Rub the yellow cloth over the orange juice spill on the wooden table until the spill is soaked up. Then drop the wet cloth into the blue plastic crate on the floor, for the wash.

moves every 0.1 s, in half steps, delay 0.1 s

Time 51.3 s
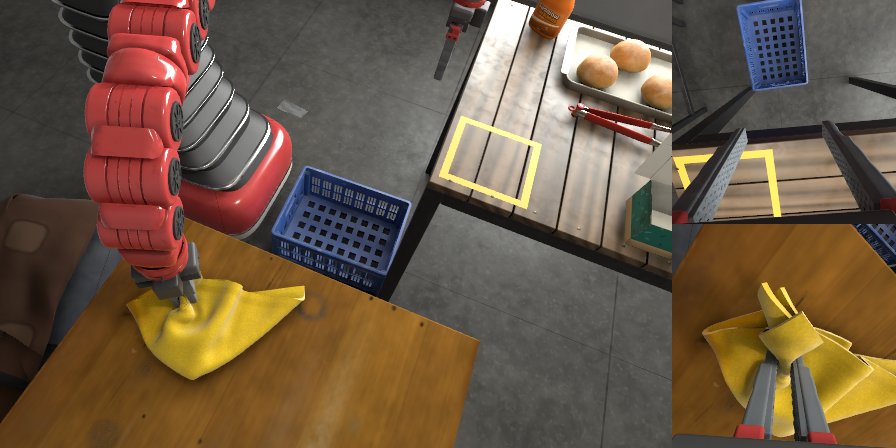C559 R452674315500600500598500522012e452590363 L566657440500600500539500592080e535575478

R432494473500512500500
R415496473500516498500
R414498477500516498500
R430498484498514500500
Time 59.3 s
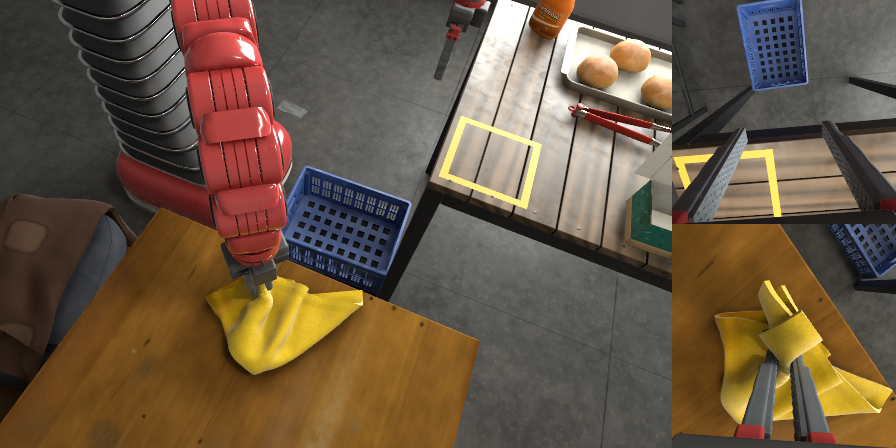C559 R481671320500600500591500541012e469586366 L565657440500600500539500592080e535575478

hold
hold
hold
hold
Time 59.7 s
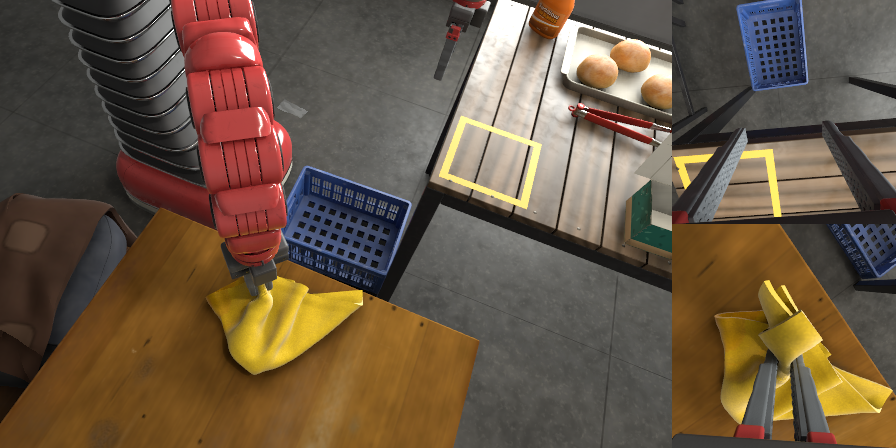C559 R481671320500600500591500541012e469586366 L566657440500600500539500592080e535574478

hold
hold
hold
hold
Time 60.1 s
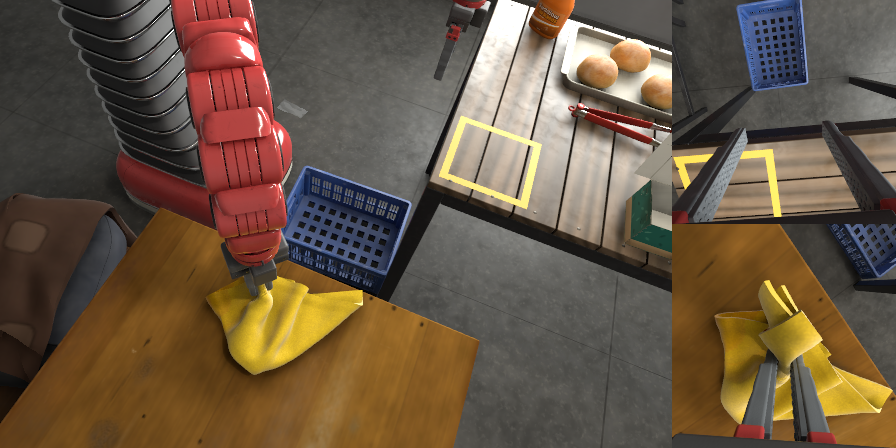C559 R481671320500600500591500541012e469586366 L565657440500600500539500592080e535575478

hold
hold
hold
hold
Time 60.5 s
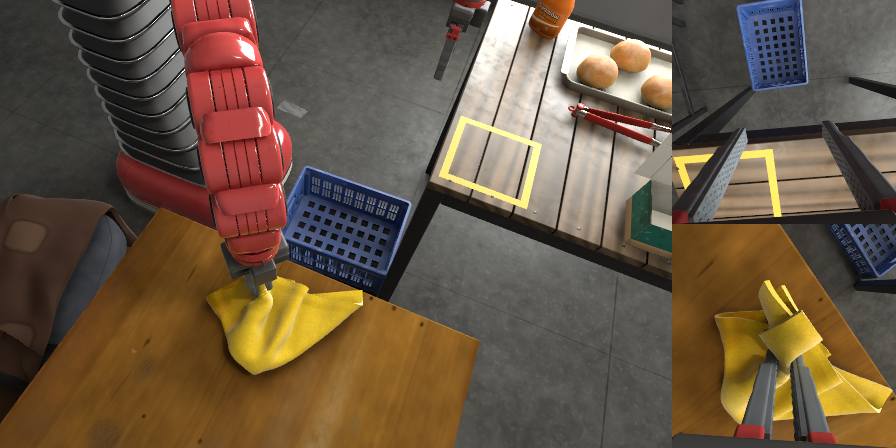C559 R481671320500600500591500541012e469586366 L566657440500600500539500592080e535575478

hold
hold
hold
hold
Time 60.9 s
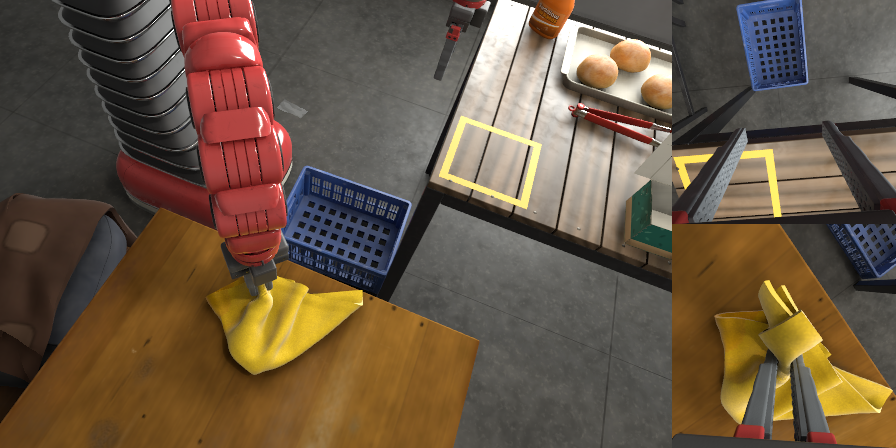C559 R481671320500600500591500541012e469586366 L566657440500600500539500592080e535575478

hold
hold
hold
hold
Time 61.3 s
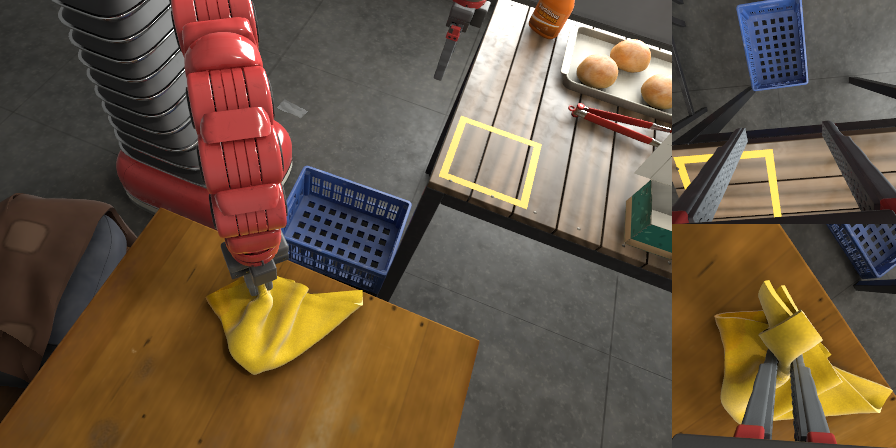C559 R481671320500600500591500541012e469586366 L566657440500600500539500592080e535575478

hold
hold
hold
hold
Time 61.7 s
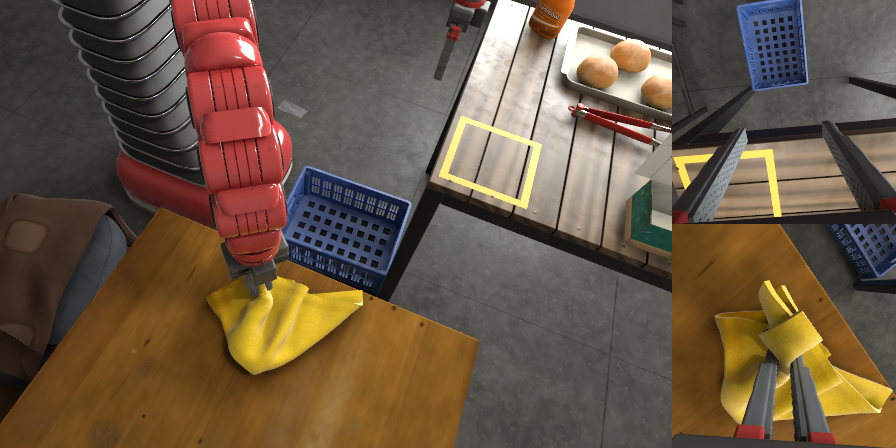C559 R481671320500600500591500541012e469586366 L566657440500600500539500592080e535575478

hold
hold
hold
hold
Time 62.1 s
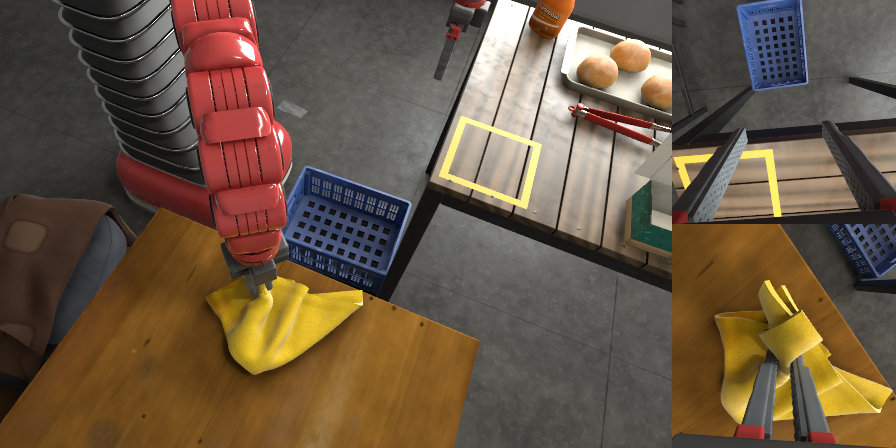C559 R481671320500600500591500541012e469586366 L565657440500600500539500592080e535575478

hold
hold
hold
hold
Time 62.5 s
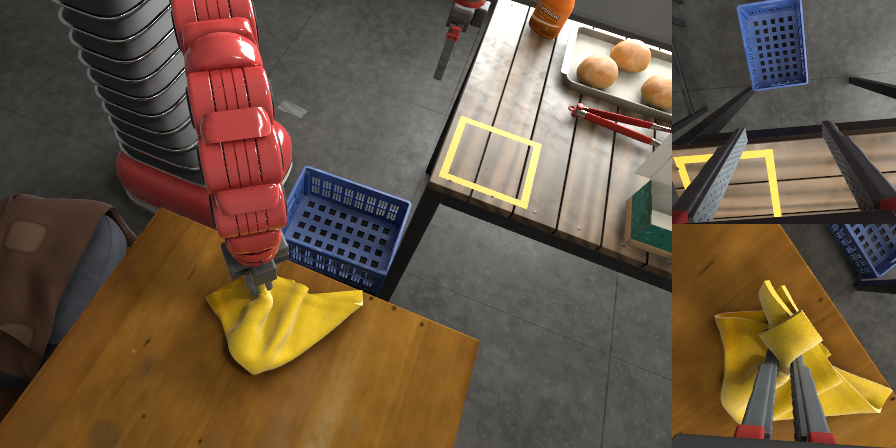C559 R481671320500600500591500541012e469586366 L565657440500600500539500592080e535575478

hold
hold
hold
hold
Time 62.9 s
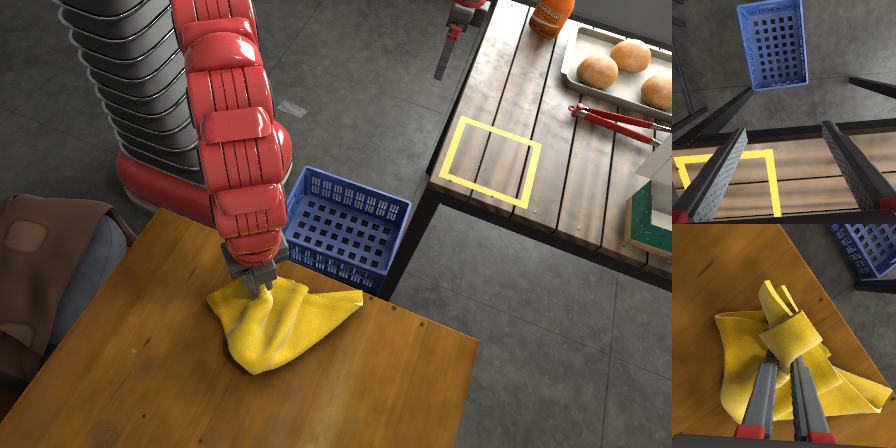C559 R481671320500600500591500541012e469586366 L565657440500600500539500592080e535575478

hold
hold
hold
hold
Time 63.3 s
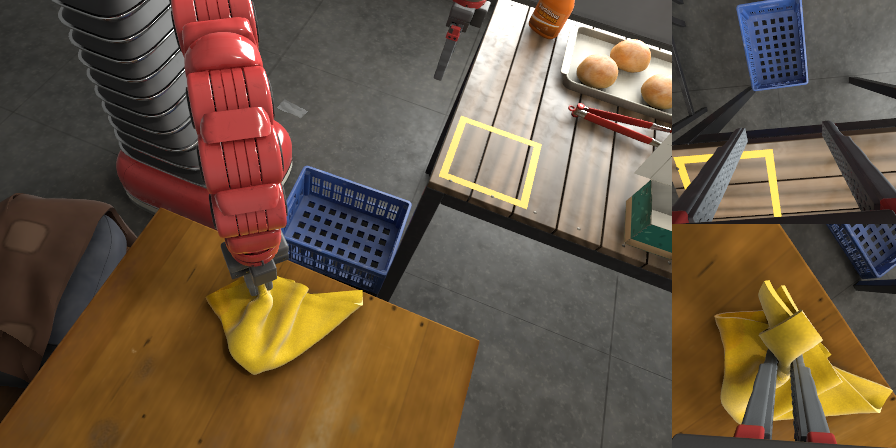C559 R481671320500600500591500541012e469586366 L566657440500600500539500592080e535575478

hold
hold
hold
hold
